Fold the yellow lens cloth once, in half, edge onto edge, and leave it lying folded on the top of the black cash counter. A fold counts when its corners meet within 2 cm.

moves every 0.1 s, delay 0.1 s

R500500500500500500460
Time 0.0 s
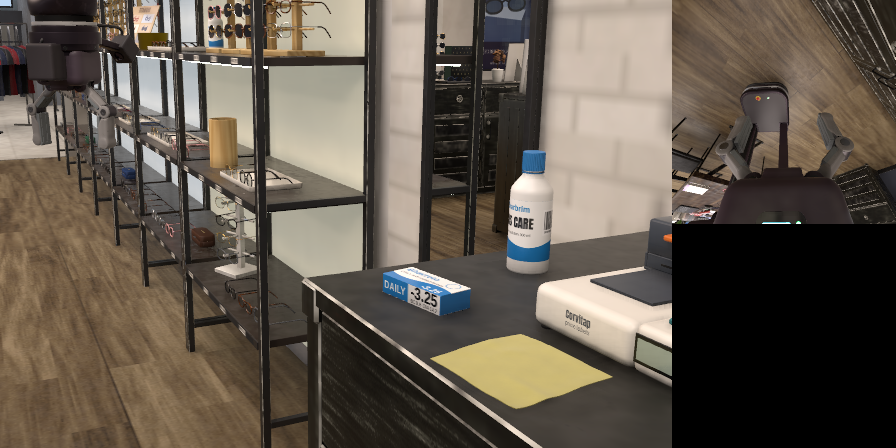C514 R435526450500600500594500465070e418477431

R505500500500501500460
R514500499500503500460
R526500498500505500463
R537500497500507500500
R546500496500508500500
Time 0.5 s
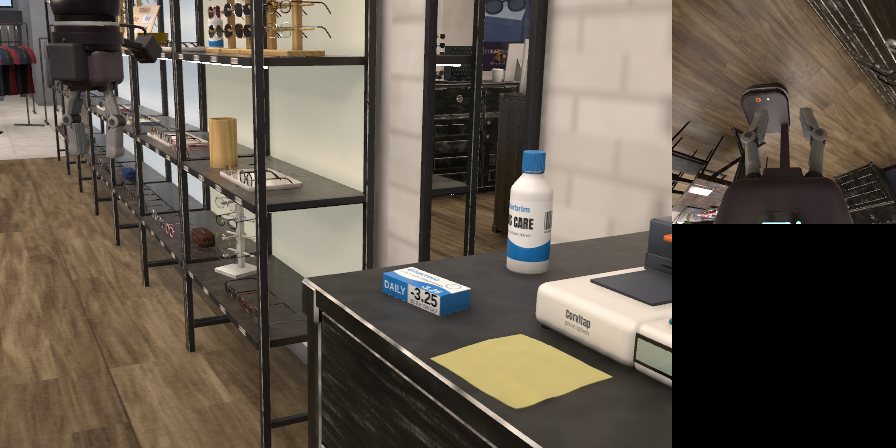C514 R440526450500600500592500461037e423477431

R549500495500509500500
R551500495500510500500
R550500496500510500500
R551500496500510499500
R552500495500510499500
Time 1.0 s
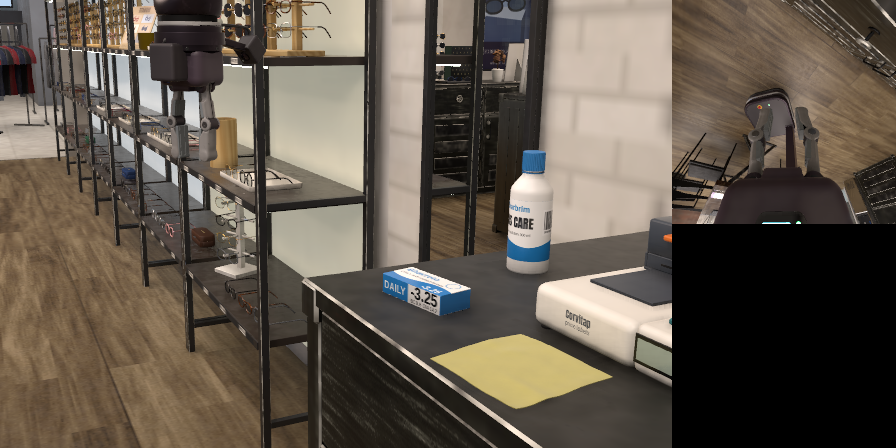C514 R469526447499600500583501444026e447477430

R551500495500510500500
R550500496500509500500
R551500496500509499500
R550500496500510499500
R550500495500510500500
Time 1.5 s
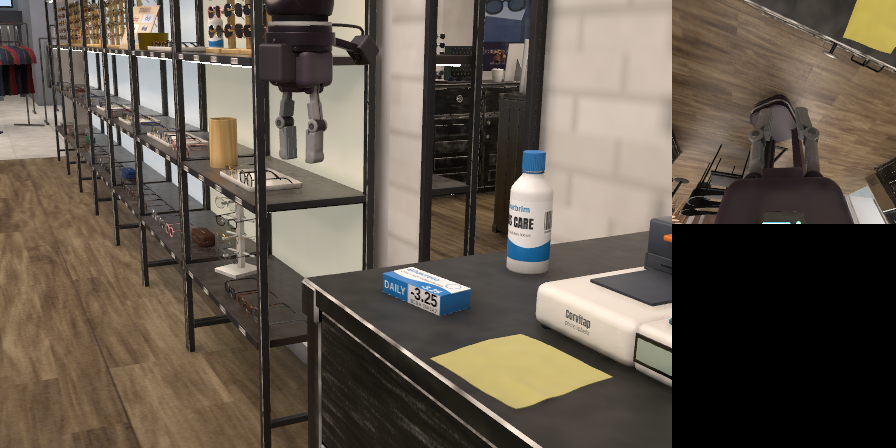C514 R497526444500600500572500430026e473477430

R551500495500509500500
R551500495499509500500
R550500496499510500500
R550500496500510499500
R547500496500509499500
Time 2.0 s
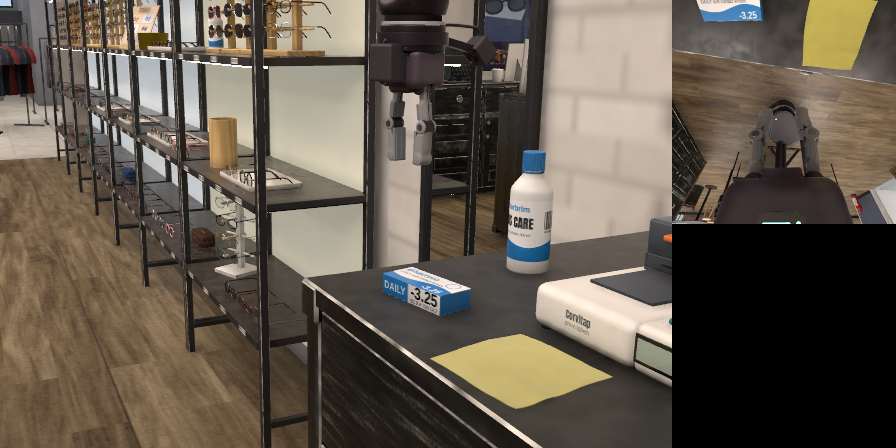C514 R522526442499600500559500420026e500477429

R539500496500507500500
R528500497500505500500
R516500498500504499500
hold
R501500500500500500500
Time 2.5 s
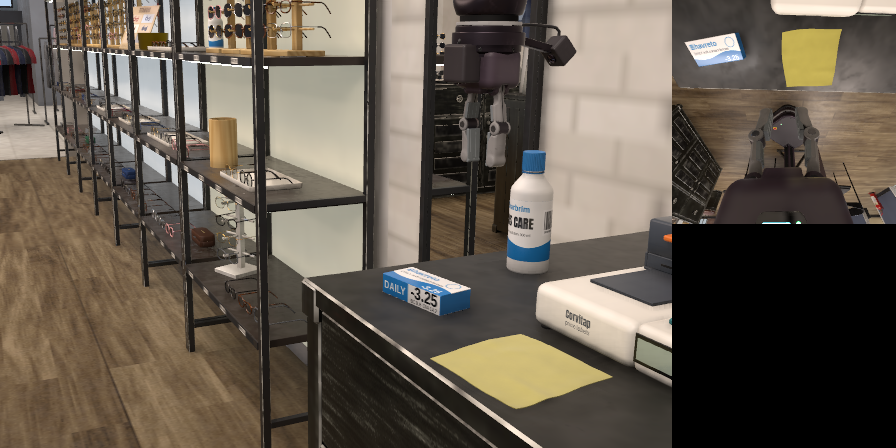C514 R541526440500600500549500413026e517477428

hold
hold
R499502500
R499506500e499506500
R500512501e500512500
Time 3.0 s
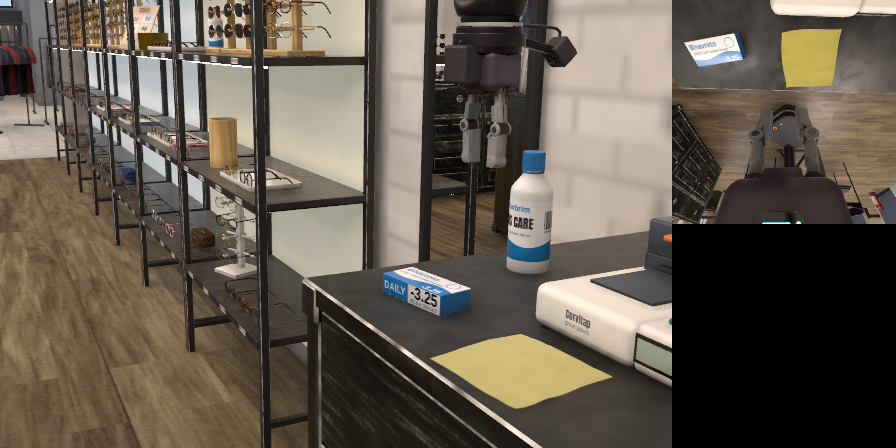C514 R540526440500600500549500413026e518477428

R500518501e500518500
R500523500e500521500
R500527500e500522499
R500529500e500522499
R500529500e500522500
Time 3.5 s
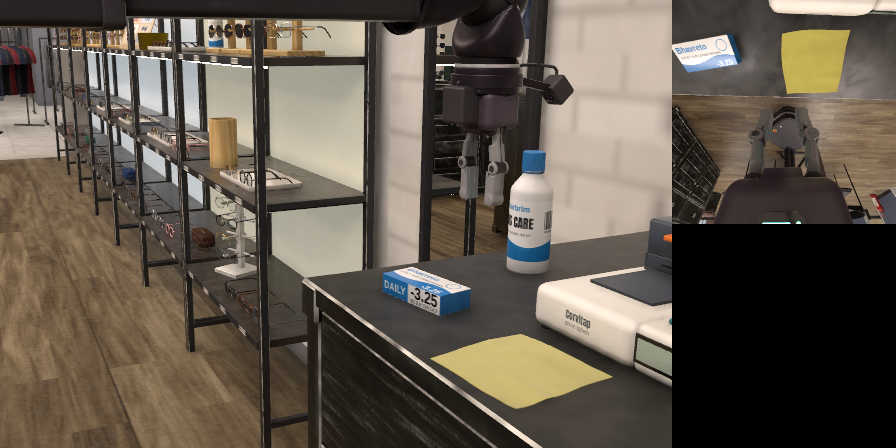C514 R540537440500600500549500413026e518487429

R500528500e500522499
R500529500e500522500
R500528500e500522500
R500529500e500522500
R500528500e500522500
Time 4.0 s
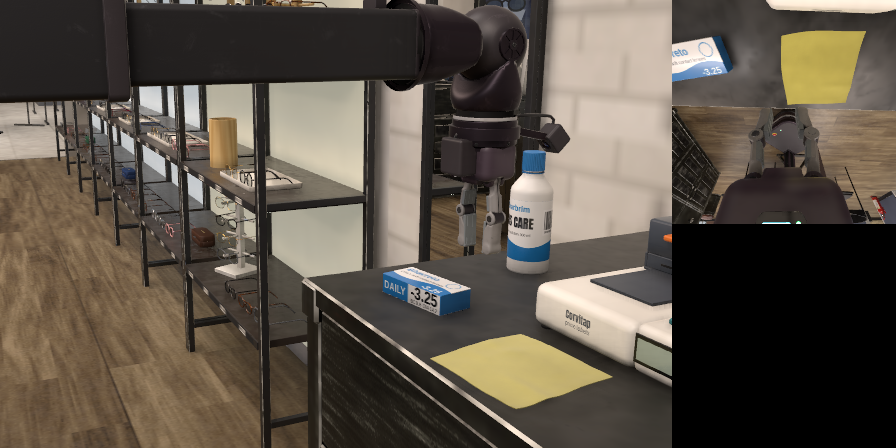C514 R540549440500600500549500413026e518499429

R500528500e500522500
R500529500e500522500
R500529500e500522500
R500528500e500522500
R500527500e500522500
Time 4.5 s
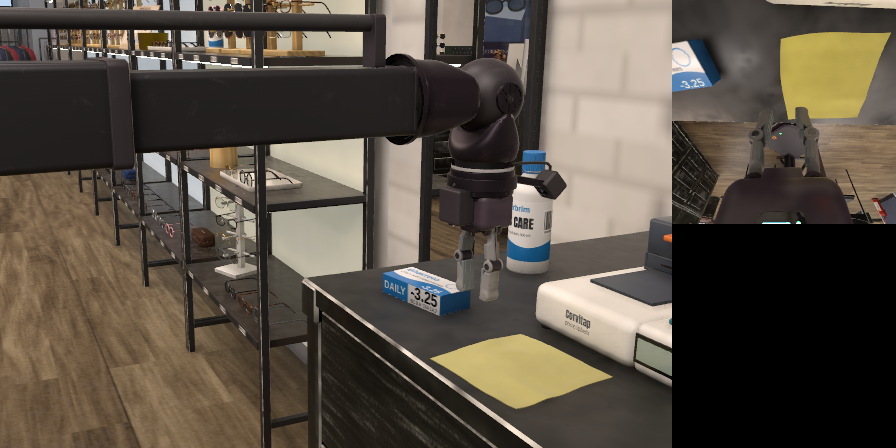C514 R540562440500600500549500413026e518512429

R500523500e500522500
R500517500e500517500
hold
hold
R500499500
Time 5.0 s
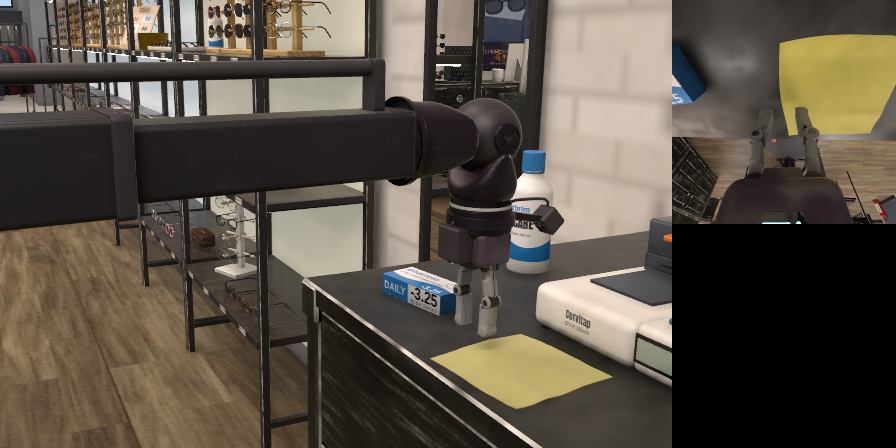C514 R540570440500600500549500413026e518521429

hold
hold
R503500498
R506500496
hold
hold
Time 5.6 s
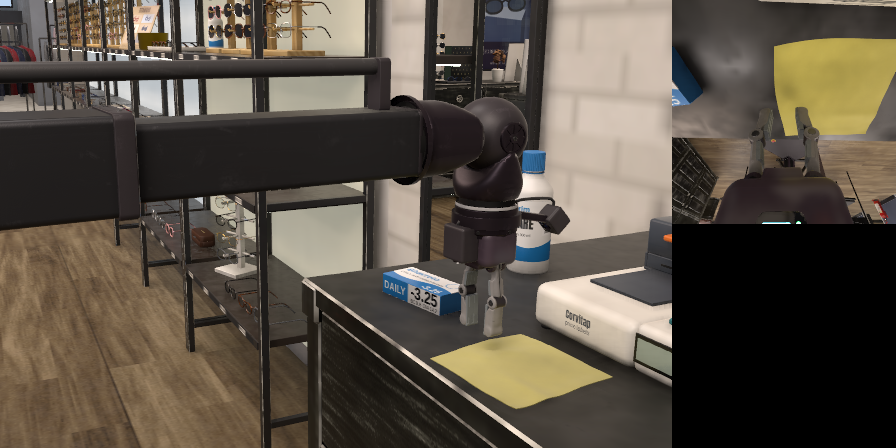C514 R542570439500600500549500413026e519521428

R500500500
hold
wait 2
R500501500
R500502500
R500503500
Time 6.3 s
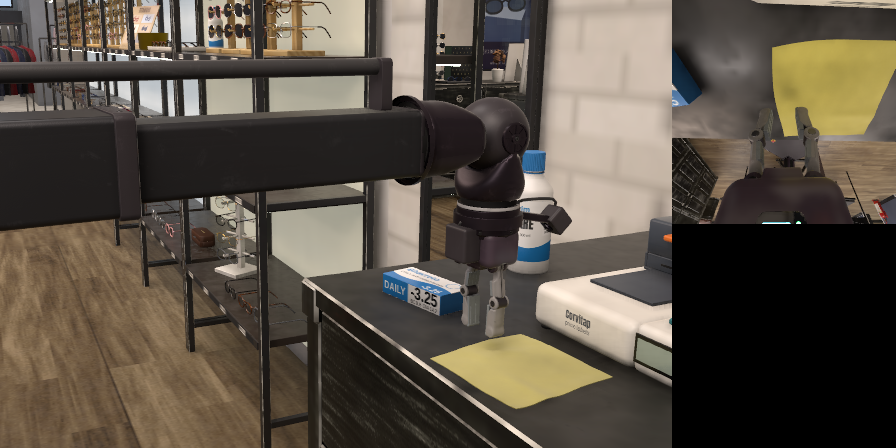C514 R542570439500600500549500413026e519521427

R500503500
R500503500
R500503500
R500504500
R500504501
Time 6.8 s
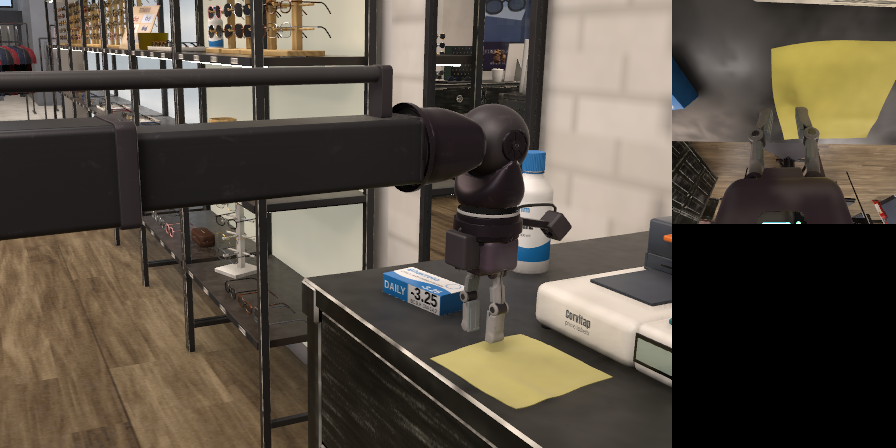C514 R542572439500600500549500413026e519523427

R500505501
R500505500
R500505500
R500505500
R499505500
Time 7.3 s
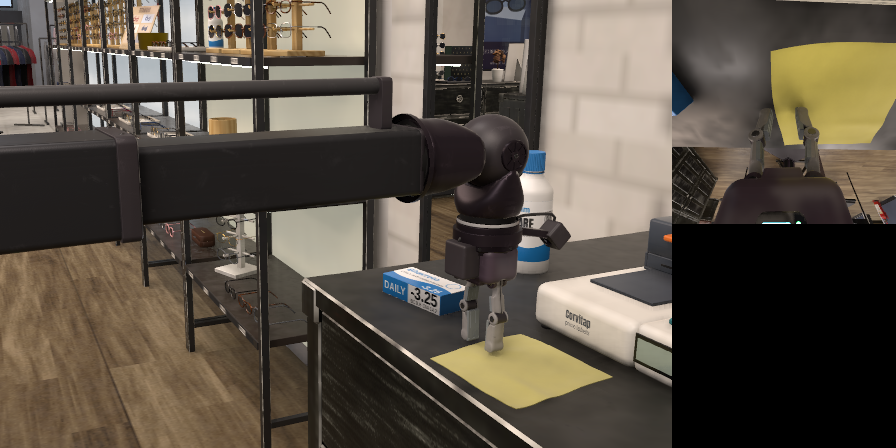C514 R542574439500600500549500413026e519526428

R500500500
hold
hold
hold
hold
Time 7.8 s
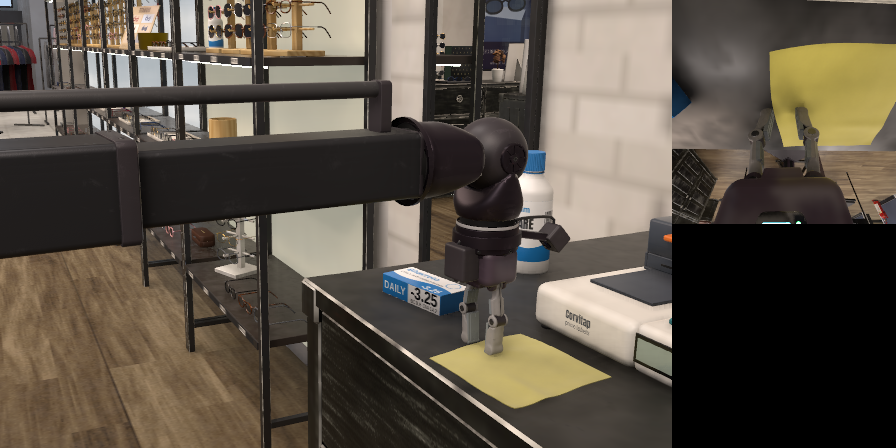C514 R542575439500600499549499413026e519526428

hold
hold
hold
R500501500
hold
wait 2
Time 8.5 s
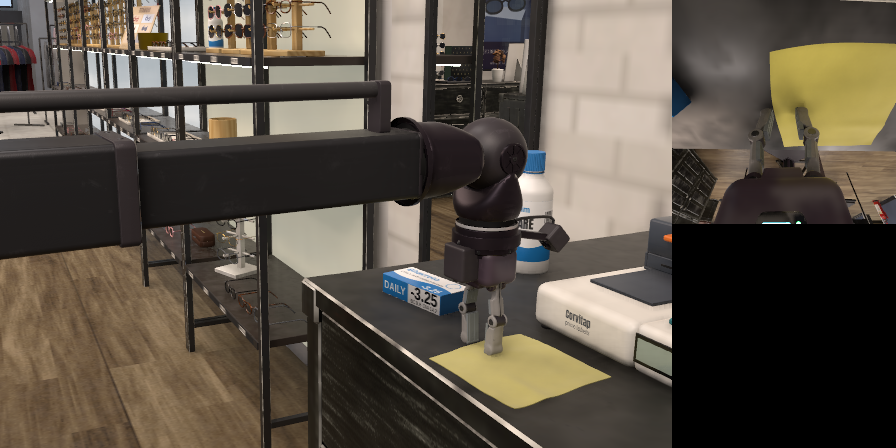C514 R542575439500600499549499413026e519526428

R501501500500500500494
R501501501500500500489
R500501501
R500501501501500501491
hold
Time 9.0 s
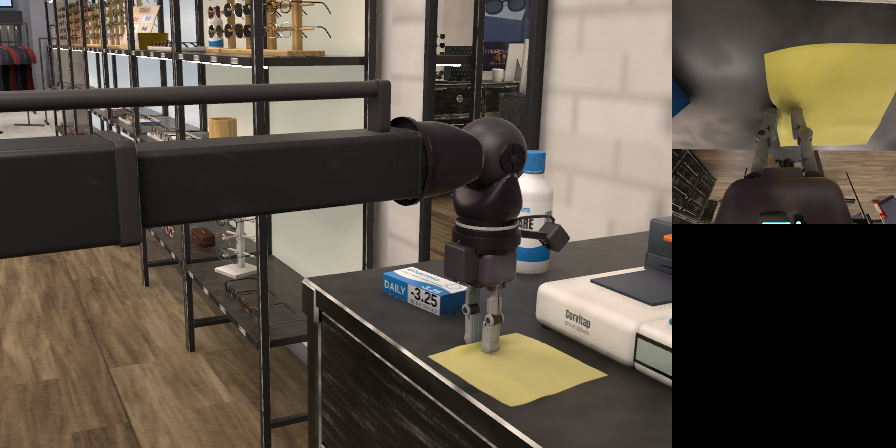C514 R542575439500600499549499413014e519526428

R500501501501500500495
hold
hold
R501501501500501501500
hold
